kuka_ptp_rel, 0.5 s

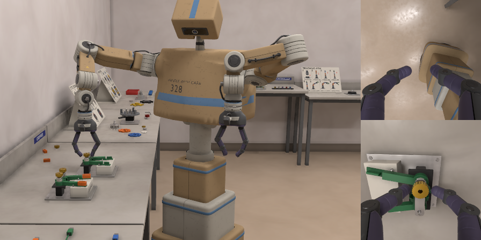R joints 109 35 -131 99 -57 10 -153, 402 -311 92, -1 0 -100, 56 -83 -1, 31, tips 0 -24 146, 0 24 147. L joints 123 49 -122 116 -75 15 -101, 350 340 190, -1 0 -100, 27 -96 0, 27, tips 0 22 146, 0 -22 146. Torso joints 526. Base. Camera 1701 1043 602, -81 -55 -20, -56 83 1

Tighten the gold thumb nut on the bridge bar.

R: PTP_REL {A1 0.08, A2 -0.01, A3 -0.29, A4 0.07, A5 0.45, A6 -0.06, A7 -3.19}
R: GRIP(6.2)
R: SET_thumb({thumb_x 0.0, thumb_y 14.8, thumb_z -2.4})
R: SET_index({index_x 0.0, index_y -18.1, index_z -4.2})
L: GRIP(27.7)
